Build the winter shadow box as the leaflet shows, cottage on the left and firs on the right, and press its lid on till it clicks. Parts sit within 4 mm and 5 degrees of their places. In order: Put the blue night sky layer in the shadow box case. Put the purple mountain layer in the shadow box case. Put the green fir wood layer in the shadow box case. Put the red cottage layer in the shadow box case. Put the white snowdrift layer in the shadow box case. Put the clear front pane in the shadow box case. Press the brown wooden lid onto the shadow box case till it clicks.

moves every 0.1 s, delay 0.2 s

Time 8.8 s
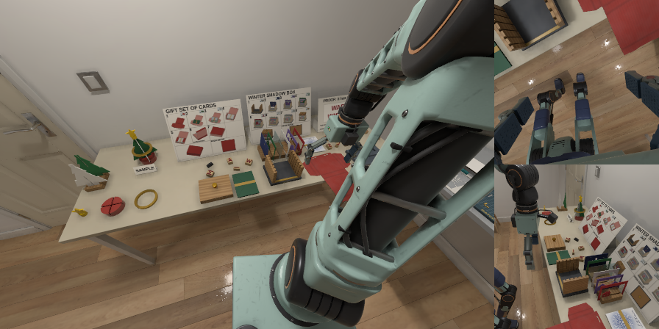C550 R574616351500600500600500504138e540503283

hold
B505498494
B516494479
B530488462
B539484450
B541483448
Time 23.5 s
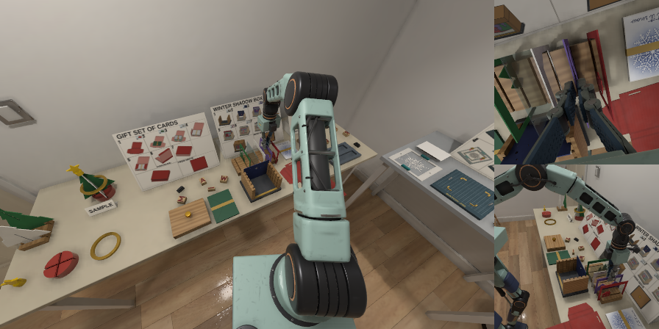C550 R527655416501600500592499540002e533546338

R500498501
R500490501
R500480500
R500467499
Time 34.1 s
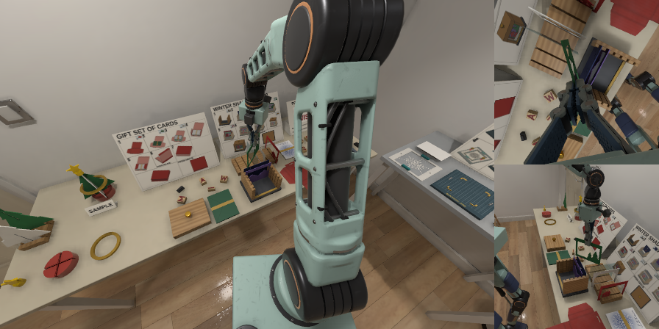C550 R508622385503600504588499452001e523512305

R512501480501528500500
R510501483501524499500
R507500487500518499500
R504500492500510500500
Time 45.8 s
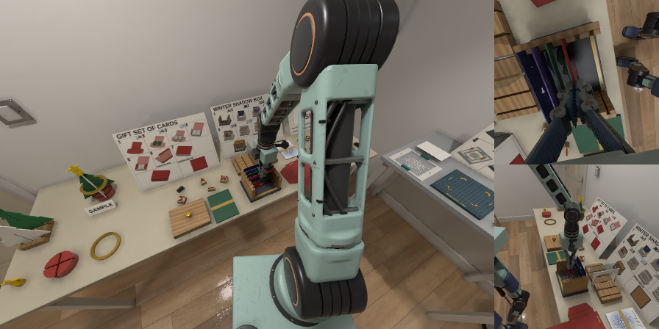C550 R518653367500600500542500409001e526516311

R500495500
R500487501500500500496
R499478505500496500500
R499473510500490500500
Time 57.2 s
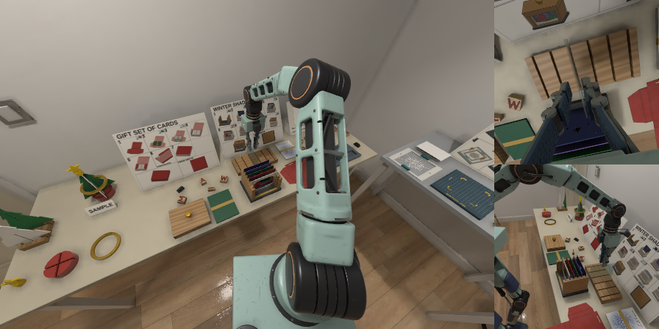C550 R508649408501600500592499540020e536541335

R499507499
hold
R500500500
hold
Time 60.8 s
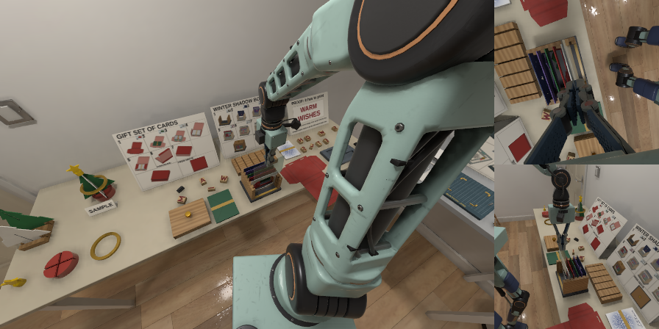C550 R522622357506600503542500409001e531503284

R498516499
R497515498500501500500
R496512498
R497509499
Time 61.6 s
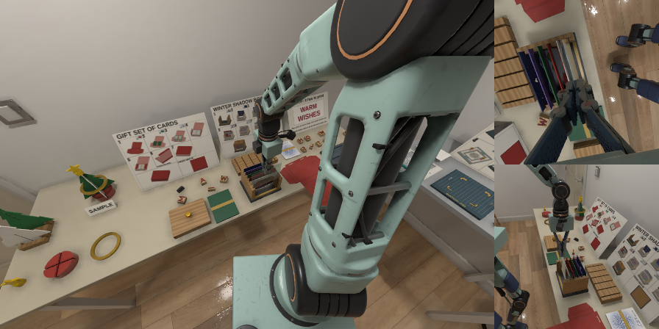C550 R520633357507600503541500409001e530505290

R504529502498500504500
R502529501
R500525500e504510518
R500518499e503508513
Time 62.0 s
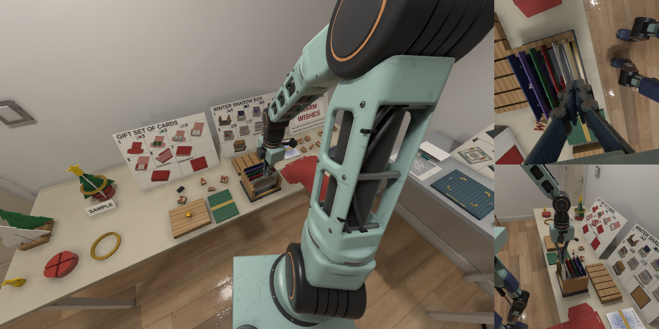C550 R522644357500600501542500409001e533509299

R500512500e500505509
R500506500
hold
hold
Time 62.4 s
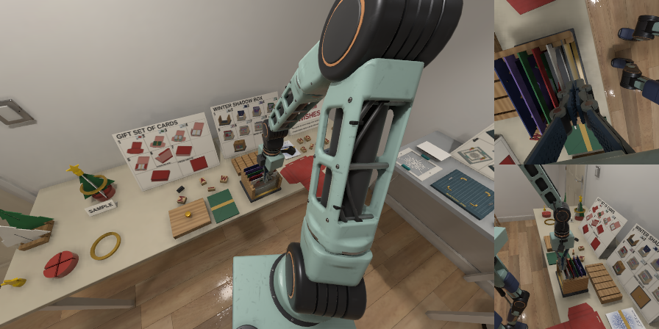C550 R522653357500600501542500409001e534512306

R500500500500500500514
hold
R500495500
R500486501500500500497
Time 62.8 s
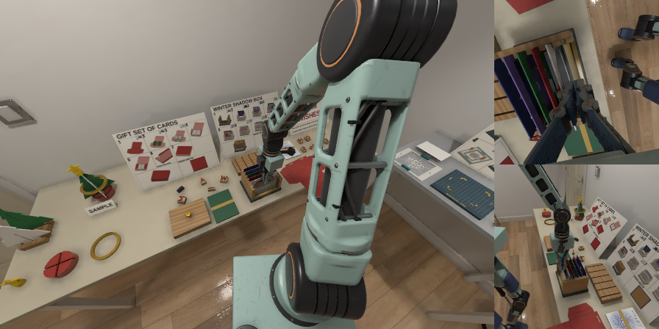C550 R522653357500600501542500409007e534512306

R494477499
R484473494
R471478489
R460490484
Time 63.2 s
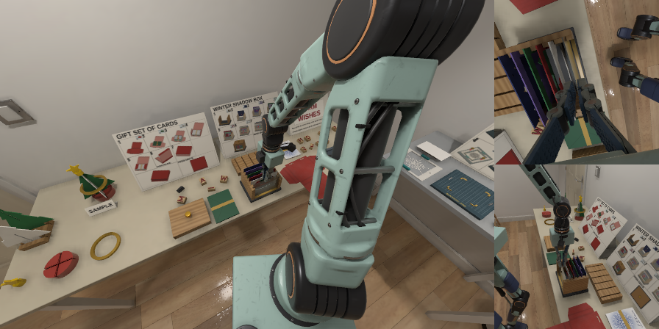C550 R521647357500600500542500409007e533510302

R454499482
R452502481
R452502482
R453501482
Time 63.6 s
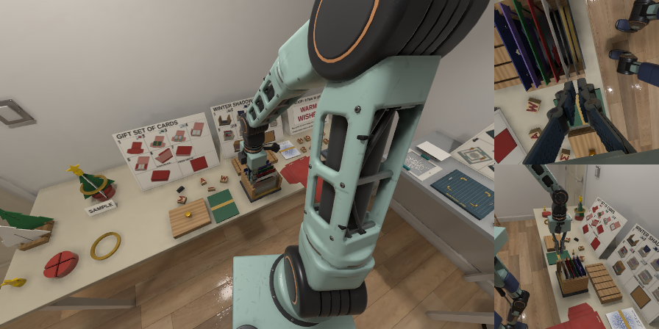C550 R505642351500600501542500409007e527507296

R452501482
R453501482
R453501481
R453501481
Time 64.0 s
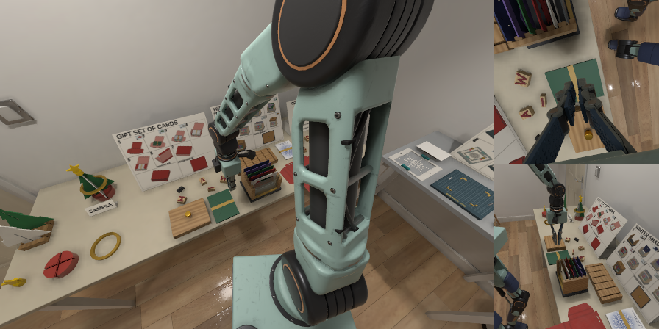C550 R484642343501600501542500409007e519508295

R453502481499499500500e480507506
R452501482e480508506
R453501483
R453502482
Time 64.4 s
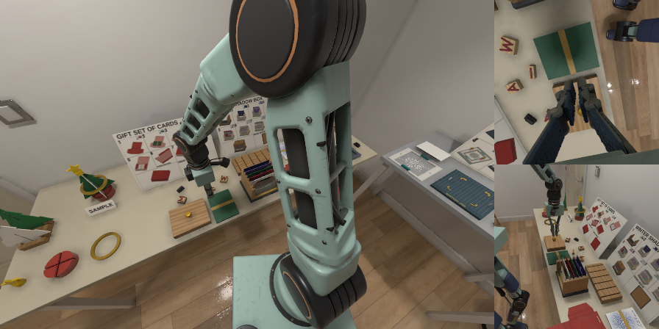C550 R463643335501600500542500409007e510510296

R458508483
R465519487
R476525491
R488523496
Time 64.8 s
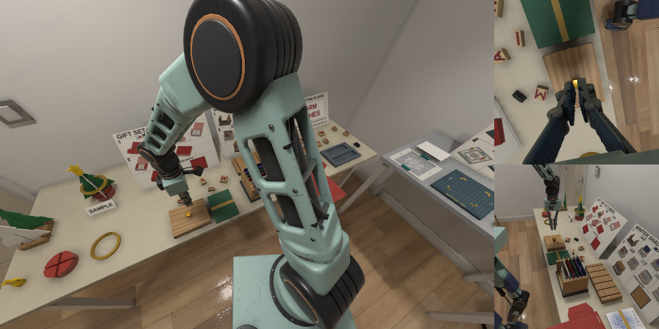C550 R441646327501600500542499409007e499515298

R497515499
R500507500
hold
hold
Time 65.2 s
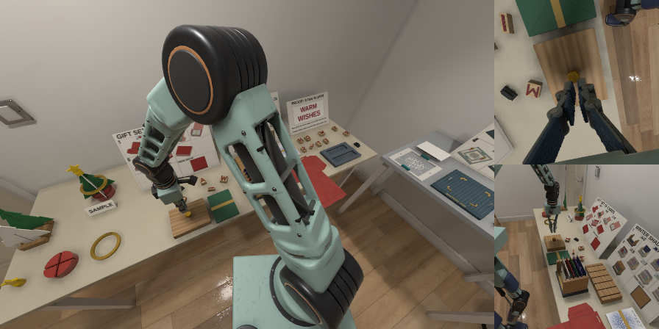C550 R436654325501600500542499409007e491520301

hold
R499505501500500500536
R498511501
R498514502
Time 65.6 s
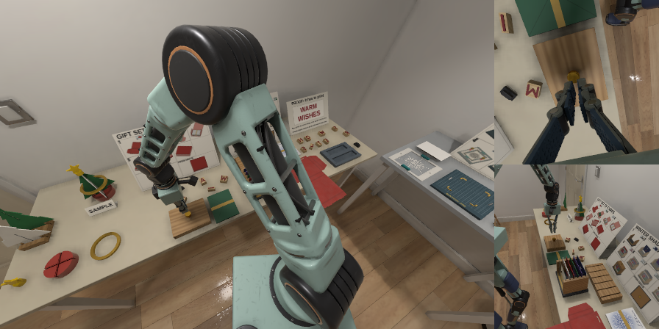C550 R436655325501600500542500409007e491520301

R498513502
R498514502
R498515502
R499517501
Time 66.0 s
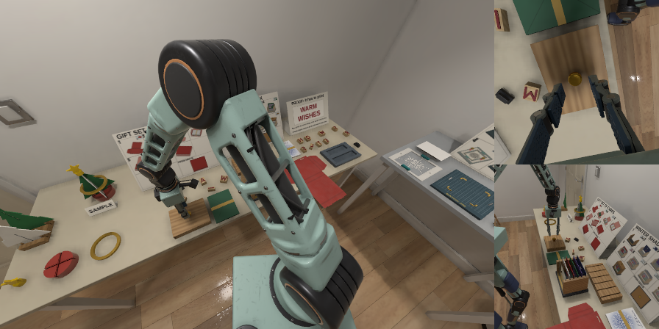C550 R435660326501600500542499409043e488524303

R499518500e493511508
R499518500
R500515500
R500509500
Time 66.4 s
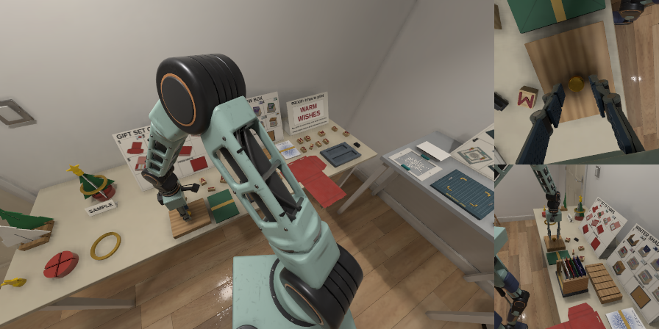C550 R434668326501600500542499409043e484528306

hold
hold
R500499500500500500460
R500500500500500500460
R500500500500500500460
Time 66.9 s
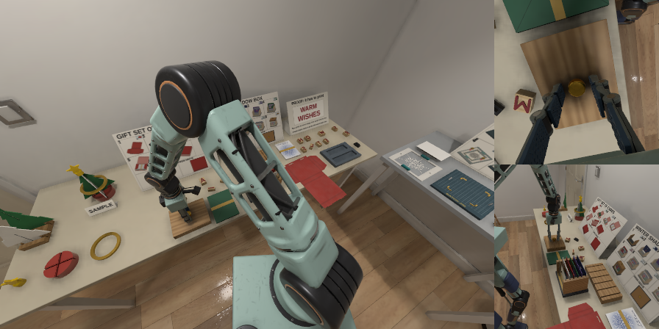C550 R434671327501600500543500409043e482531307

R500500500500500500467
hold
hold
R500498500
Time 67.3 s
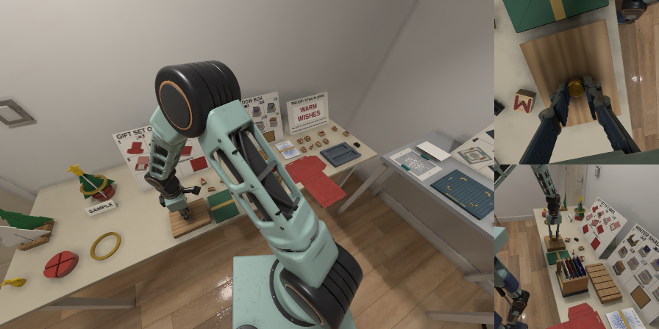C550 R434671327501600500543500409025e482531307

R500490500
R500480500
R501467500
R504458501
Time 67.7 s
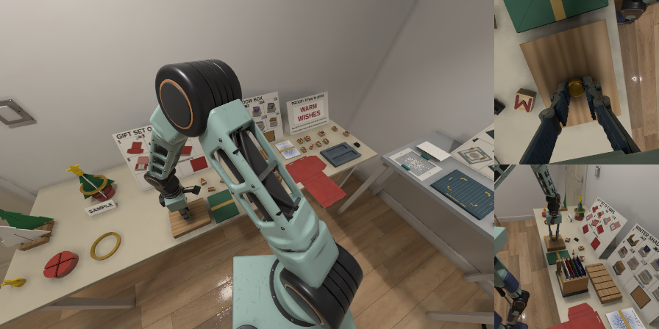C550 R435670326501600500542500409024e483530306

R509454504
R514454508
R522460512
R530466516
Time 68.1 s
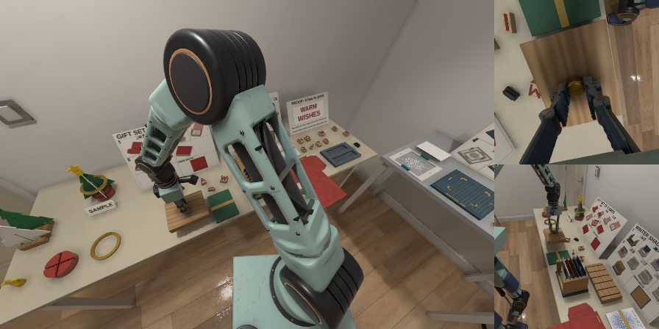C550 R436655327500600500542500409024e492520301

R536475519
R540483522
R543491523e525492499
R544497523
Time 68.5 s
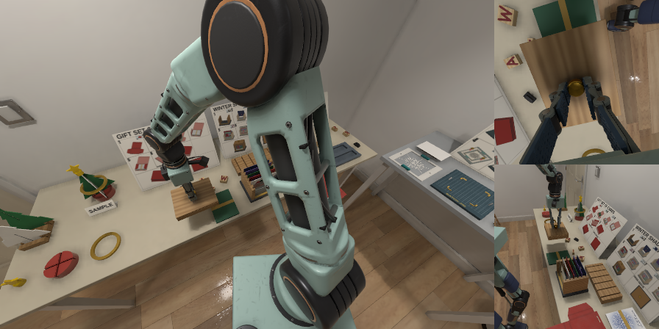C550 R447638333500600500542500409024e505511296

R545500524
R544500524501501500500
R544500523
R544500523
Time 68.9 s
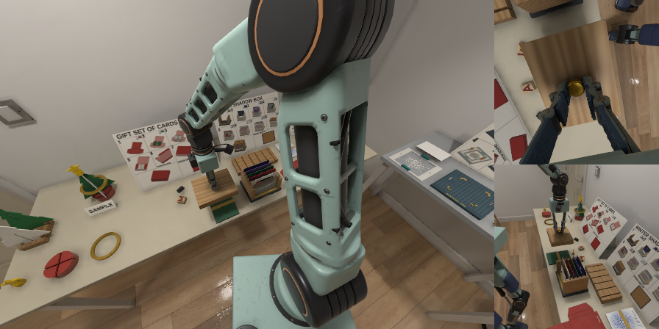C550 R468635344500600500543500409024e515509296

R544500523
R545500524
R544500524
R544500523500500500500
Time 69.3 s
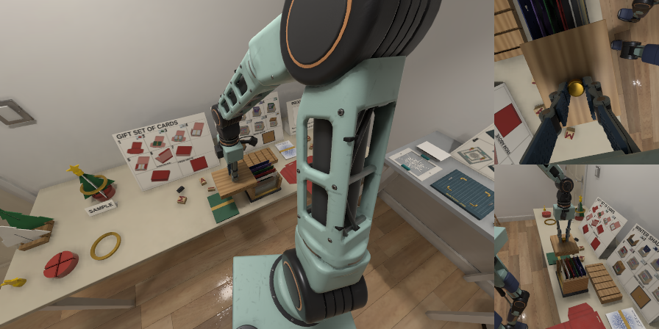C550 R485635353500600500542500409024e522508297

R542500522
R538500521
R530500516
R521500510
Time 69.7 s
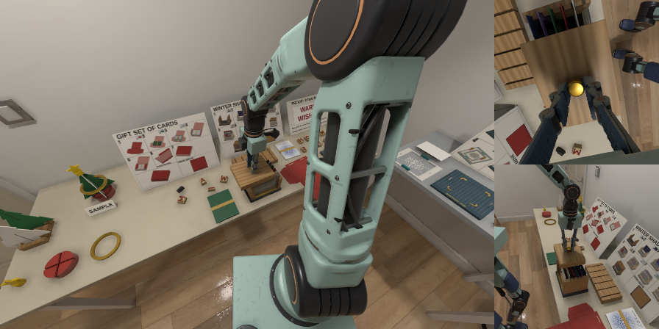C550 R505636363499600500542500409024e528509300

R510500505
hold
hold
hold
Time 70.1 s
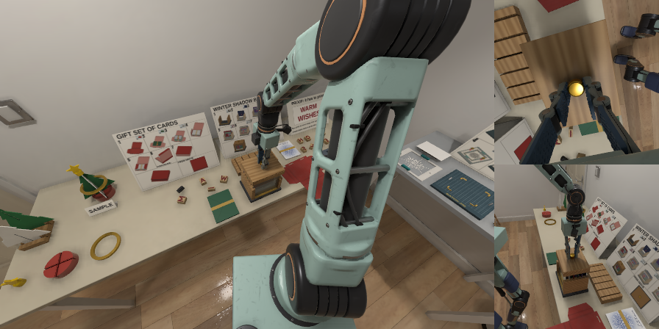C550 R517636369500600500542500409024e532510302

hold
hold
R500501500
R500503500
R500504500
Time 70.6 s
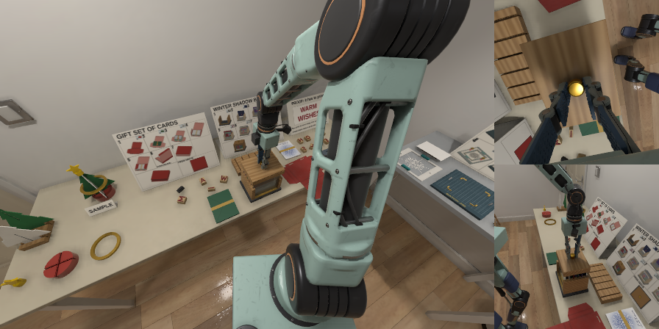C550 R517636369500600500542500409024e532510302

R499505500
R499505500
R500505500e504501503
R500505500
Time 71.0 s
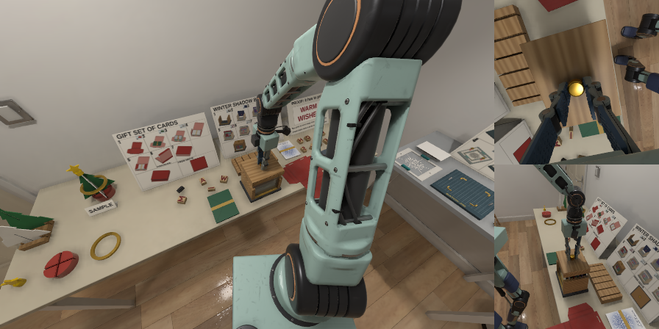C550 R517638369500600500542500409024e531511303

R500505500
R500504499
R500504499
R500505500
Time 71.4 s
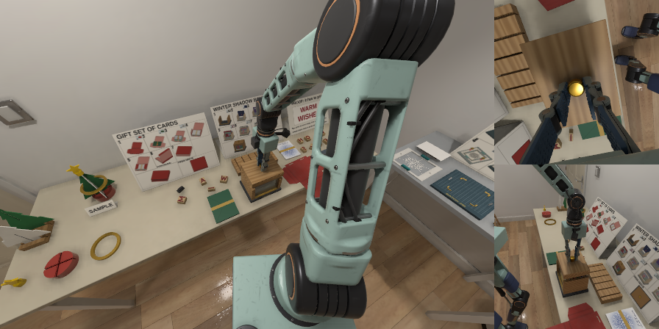C550 R517641369500600500542500409024e532512305

R500505500
R500505500
R500505500
R500505500
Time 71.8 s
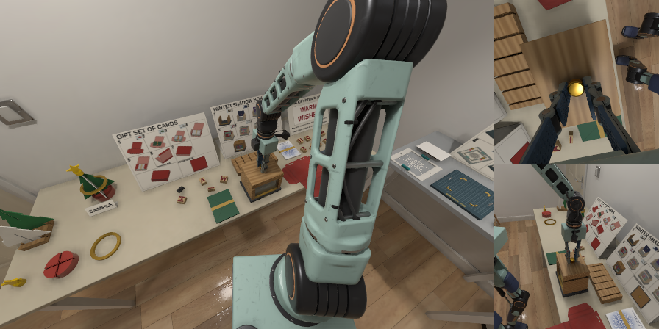C550 R517643369500600500542500409024e532513306

R500505500
R500505500
R500505500
R500507500
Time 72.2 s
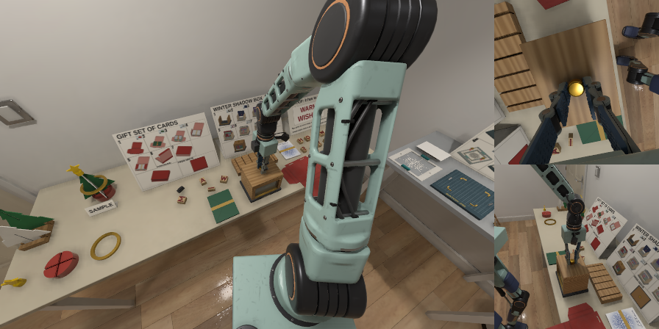C550 R517645369500600500542500409024e532514308

R500509500
R500511500
R500500501
hold
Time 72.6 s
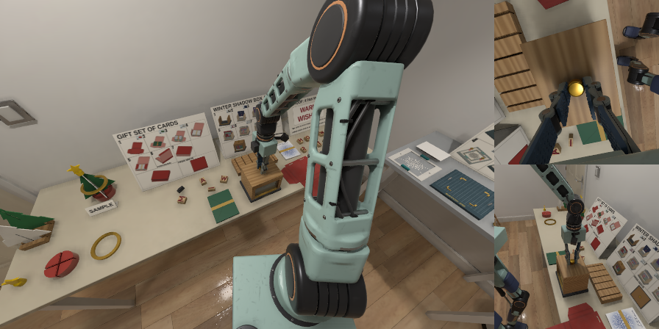C550 R517646369500600501542500409024e532514309

R500499500500500500500
hold
hold
hold
R500499499
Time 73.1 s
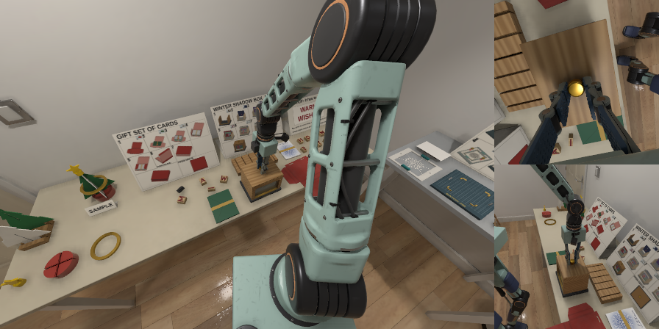C550 R517646369500600500542500409024e532514308

R500498499
hold
hold
R500499500
hold
hold
hold
R500500499500500500519
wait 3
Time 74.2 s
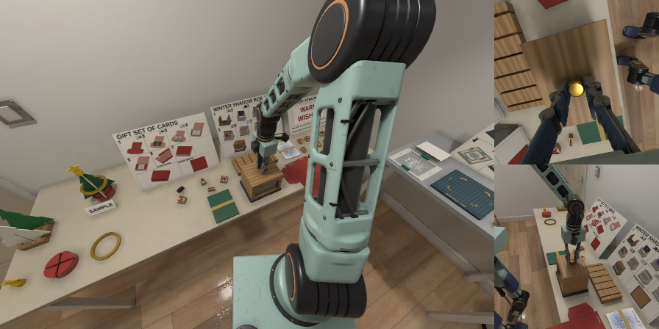C550 R517646369500600500542500409026e532514308

hold
hold
R500497500
R500489500
R500479500
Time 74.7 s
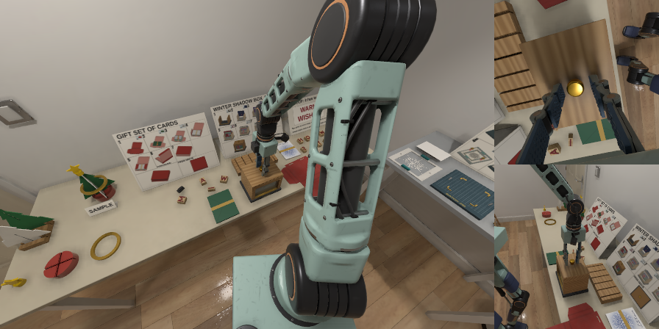C550 R517646369500600500542500409043e532514308

R500469500
R500463500
R500461500
R500466500
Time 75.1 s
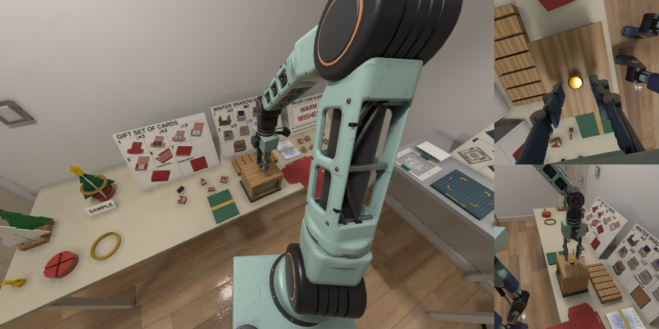C550 R517637369500600501542501409043e532510303

R500475500
R500484501
hold
R501499500
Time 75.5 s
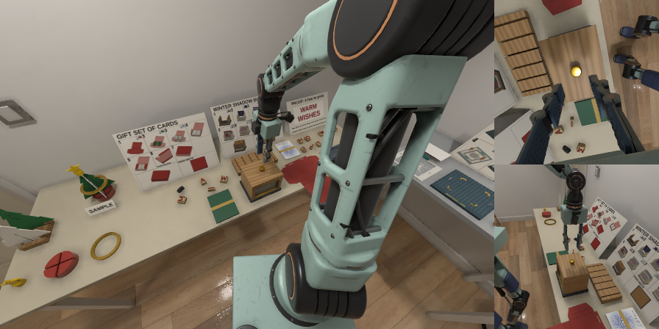C550 R517622369500600501542501409043e532506295

hold
R500500500
hold
hold
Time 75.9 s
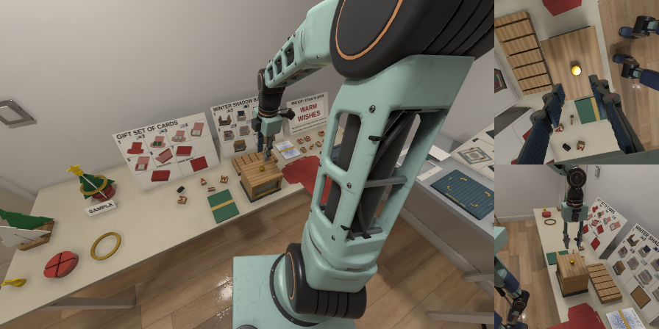C550 R517620369500600500542500409043e532506294

hold
hold
hold
hold
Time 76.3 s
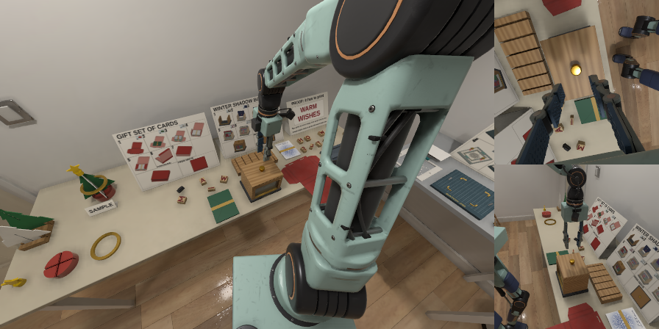C550 R517620369500600500542500409043e532506294

hold
hold
